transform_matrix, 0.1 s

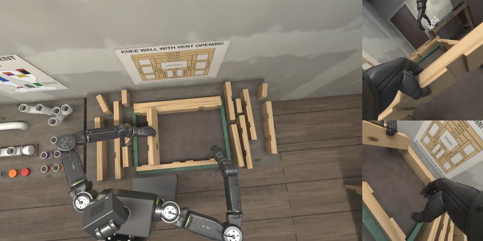R 381 -430 249, 0 0 -100, 88 47 0, 49, tips 13 9 104, 17 70 105, 3 70 105, -11 70 102, -22 70 93. L 458 -13 166, -1 -33 -94, -21 92 -32, 32, tips 11 -19 104, 18 -63 105, 4 -64 105, -10 -64 102, -23 -63 92. Base. Camera 322 -239 1460, 20 3 -98, 12 -99 0
right matrix: -0.474 0.880 -0.001 0.381 0.880 0.474 0.001 -0.430 0.002 0.000 -1.000 0.249; gripper: 0.049; thumb: 0.013 0.009 0.104; index: 0.017 0.070 0.105; middle: 0.003 0.070 0.105; ring: -0.011 0.070 0.102; little: -0.022 0.070 0.093
left matrix: -0.977 -0.211 -0.013 0.458 -0.195 0.923 -0.332 -0.013 0.082 -0.322 -0.943 0.166; gripper: 0.032; thumb: 0.011 -0.019 0.104; index: 0.018 -0.063 0.105; middle: 0.004 -0.064 0.105; ring: -0.010 -0.064 0.102; little: -0.023 -0.063 0.092
base: 0.000 0.000 0.000

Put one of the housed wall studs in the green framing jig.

right matrix: -0.474 0.880 -0.001 0.381 0.880 0.474 0.002 -0.430 0.002 0.000 -1.000 0.249; thumb: 0.013 0.008 0.104; little: -0.023 0.073 0.092
left matrix: -0.972 -0.230 -0.057 0.463 -0.218 0.962 -0.164 -0.025 0.093 -0.147 -0.985 0.165; gripper: 0.017; thumb: 0.017 -0.055 0.088; index: 0.017 -0.044 0.100; middle: 0.004 -0.054 0.103; ring: -0.010 -0.058 0.101; little: -0.023 -0.060 0.092
